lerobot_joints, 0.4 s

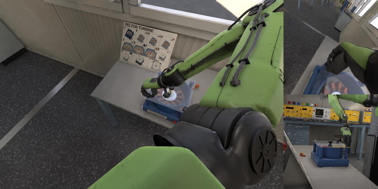R joints -51 107 127 -21 88, 372 -296 175, -1 1 -100, 91 42 0, 17, tips 16 31 124, 24 65 126, 6 62 125, -10 42 57. Torso joints 746. Base. Head -37 57. Camera 106 -43 748, 43 -33 -84, -61 -80 0
{"j1.pos": -51.3, "j2.pos": 106.8, "j3.pos": 126.9, "j4.pos": -21.1, "j5.pos": 87.6, "grip.pos": 18, "thumb_x.pos": 16.1, "thumb_y.pos": 31.4, "thumb_z.pos": 123.8, "index_x.pos": 24.2, "index_y.pos": 64.6, "index_z.pos": 125.6, "middle_x.pos": 5.9, "middle_y.pos": 62.4, "middle_z.pos": 124.9, "ring_x.pos": -9.8, "ring_y.pos": 41.8, "ring_z.pos": 56.5, "t1.pos": 746.3, "forward.pos": 0.0, "left.pos": 0.0, "turn_left.pos": 0.0, "pan.pos": -37.3, "tilt.pos": 57.3}

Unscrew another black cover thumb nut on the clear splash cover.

{"j1.pos": -51.7, "j2.pos": 109.5, "j3.pos": 121.6, "j4.pos": -7.0, "j5.pos": 76.3, "grip.pos": 2, "thumb_x.pos": 16.2, "thumb_y.pos": 49.5, "thumb_z.pos": 117.2, "index_x.pos": 22.3, "index_y.pos": 52.9, "index_z.pos": 122.1, "middle_x.pos": 6.2, "middle_y.pos": 53.5, "middle_z.pos": 121.3, "ring_x.pos": -9.8, "ring_y.pos": 41.7, "ring_z.pos": 56.5, "t1.pos": 745.2, "forward.pos": -0.1, "left.pos": 0.0, "turn_left.pos": 0.0, "pan.pos": -37.3, "tilt.pos": 57.3}
